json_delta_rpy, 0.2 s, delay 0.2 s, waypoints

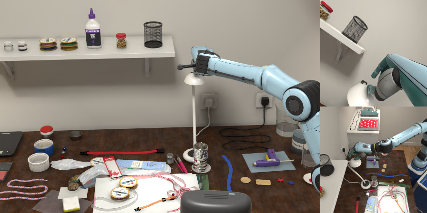R 507 808 414, 44 43 -79, 57 54 62, 12, tips 18 35 147, 18 78 149, 8 52 89, -12 48 79, -25 47 71. Camera -921 -327 1130, 65 61 -44, 68 -73 -1

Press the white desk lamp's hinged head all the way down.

{"arm": {"position": {"x": -0.6, "y": -0.8, "z": 2.9}, "rotation": {"roll": -0.4, "pitch": 0.2, "yaw": 0.0}, "grip": 0.18, "thumb": {"thumb_x": -0.1, "thumb_y": -9.3, "thumb_z": 1.4}, "index": {"index_x": -0.3, "index_y": 0.7, "index_z": 0.1}, "middle": {"middle_x": -0.4, "middle_y": 0.2, "middle_z": 0.4}, "ring": {"ring_x": -0.1, "ring_y": 0.1, "ring_z": 0.3}, "little": {"little_x": 0.5, "little_y": -0.3, "little_z": 0.6}}}
